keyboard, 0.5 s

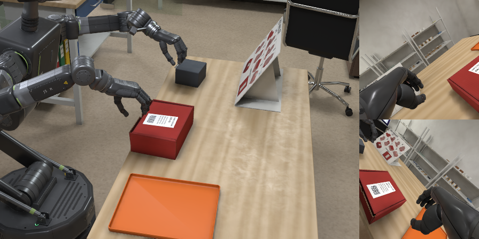R -114 793 1319, 25 97 7, 94 -26 23, 40, tips 15 19 124, 21 74 125, 4 74 125, -12 75 122, -28 77 110. L 17 814 1739, 36 90 -26, -83 43 36, 14, tips 15 -32 125, 21 -61 126, 4 -61 125, -12 -62 121, -27 -64 109. Base. Camera 1017, 2 53 85, 100 -4 0

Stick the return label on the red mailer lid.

R> a1 r2 w2 x1
